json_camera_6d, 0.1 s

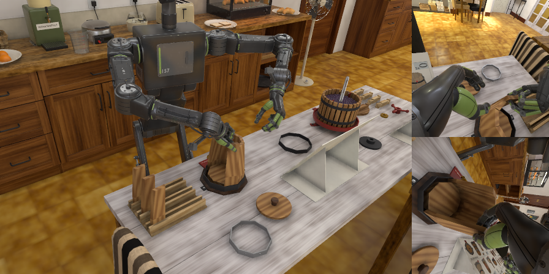R 104 42 1256, 66 60 45, -27 -37 89, 8, tips 15 37 125, 21 60 123, 4 59 120, -10 40 66, -21 39 60. L 218 -50 1263, -66 74 13, -52 -58 63, 35, tips 15 -22 124, 24 -72 125, 6 -71 125, -10 -40 66, -21 -39 60. Base. Camera 1679, 4 -83 -55
{"right": {"position": [0.104, 0.042, 1.256], "rotation": [-0.698, 0.710, 0.088, -0.266, -0.372, 0.889], "gripper": 0.008, "thumb": [0.015, 0.037, 0.125], "index": [0.021, 0.060, 0.123], "middle": [0.004, 0.059, 0.120], "ring": [-0.010, 0.040, 0.066], "little": [-0.021, 0.039, 0.060]}, "left": {"position": [0.218, -0.050, 1.263], "rotation": [-0.536, -0.351, -0.767, -0.522, -0.577, 0.629], "gripper": 0.035, "thumb": [0.015, -0.022, 0.124], "index": [0.024, -0.072, 0.125], "middle": [0.006, -0.071, 0.125], "ring": [-0.010, -0.040, 0.066], "little": [-0.021, -0.039, 0.060]}, "base": [0.000, 0.000, 0.000]}

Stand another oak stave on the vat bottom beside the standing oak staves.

{"right": {"position": [0.104, 0.046, 1.259], "rotation": [-0.698, 0.711, 0.089, -0.266, -0.373, 0.889], "gripper": 0.000, "thumb": [0.015, 0.051, 0.120], "index": [0.021, 0.054, 0.120], "middle": [0.005, 0.054, 0.118], "ring": [-0.010, 0.040, 0.067], "little": [-0.021, 0.039, 0.059]}, "left": {"position": [0.219, -0.050, 1.264], "rotation": [-0.536, -0.351, -0.767, -0.522, -0.577, 0.629], "gripper": 0.034, "thumb": [0.015, -0.021, 0.124], "index": [0.024, -0.071, 0.125], "middle": [0.006, -0.071, 0.126], "ring": [-0.010, -0.040, 0.067], "little": [-0.021, -0.039, 0.060]}, "base": [0.000, 0.000, 0.000]}
